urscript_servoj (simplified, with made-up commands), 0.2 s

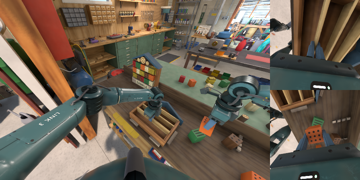R joints 76 81 -79 124 -94 88 -1, 352 -340 190, 1 0 -100, 70 -71 1, 48. L joints 77 -10 -104 57 -94 74 -67, 461 -104 55, -1 0 -100, 70 -71 -1, 7. Torso joints 467. Base. Head 0 40. Camera 114 0 584, 77 0 -64, 0 -100 0
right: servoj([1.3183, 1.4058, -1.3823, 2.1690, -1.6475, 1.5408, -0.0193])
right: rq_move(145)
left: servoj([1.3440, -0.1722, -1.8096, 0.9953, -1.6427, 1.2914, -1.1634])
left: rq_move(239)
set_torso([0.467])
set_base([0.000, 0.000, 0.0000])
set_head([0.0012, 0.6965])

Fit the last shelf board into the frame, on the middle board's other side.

right: servoj([1.3191, 1.4056, -1.3814, 2.1688, -1.6465, 1.5423, -0.0194])
right: rq_move(167)
left: servoj([1.3206, -0.1823, -1.8205, 0.9690, -1.6543, 1.2702, -1.1759])
left: rq_move(254)
